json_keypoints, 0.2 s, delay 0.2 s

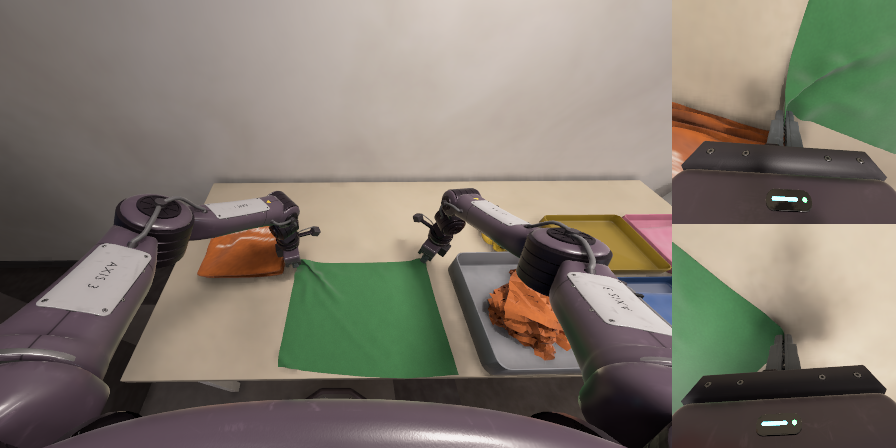R 581 -314 29, 0 6 -100, 73 -69 -4, 1. L 562 142 31, 0 -2 -100, -97 -24 0, 2. Base. Head 0 50. Camera 134 -1 762, 64 0 -77, 0 -100 0
{"right": {"points": [581.7, -320.8, 148.6, 573.6, -306.2, 29.3, 589.2, -320.9, 28.4]}, "left": {"points": [562.5, 144.1, 150.9, 551.8, 139.1, 31.0, 573.1, 144.4, 30.9]}, "base": [0.0, 0.0, 0.000], "head": [0.001, 0.874]}

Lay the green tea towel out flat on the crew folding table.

{"right": {"points": [583.9, -318.3, 143.0, 577.4, -306.7, 23.3, 591.6, -320.8, 22.8]}, "left": {"points": [563.8, 143.0, 144.3, 553.9, 139.7, 24.3, 573.4, 145.0, 24.2]}}
